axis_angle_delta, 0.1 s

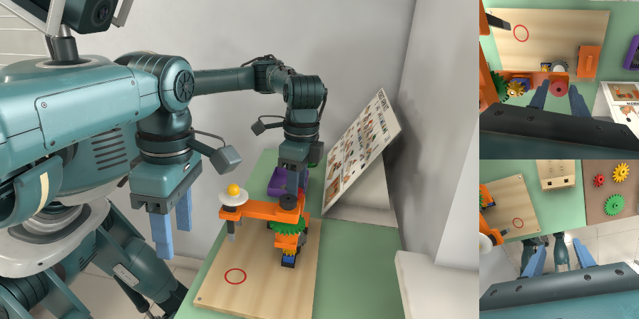R 299 -181 959, 0 -1 -100, 0 -100 1, 52. L 436 108 887, 0 0 -100, 22 98 0, 39. Base. Camera 483 -530 1253, -23 88 -42, 97 25 0

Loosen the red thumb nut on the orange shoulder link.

right position: 0.0 0.0 0.0
left position: 0.0 0.1 0.0; rotation: 0.00 0.00 -1.00 27.0
base: 0.0 0.0 0.0
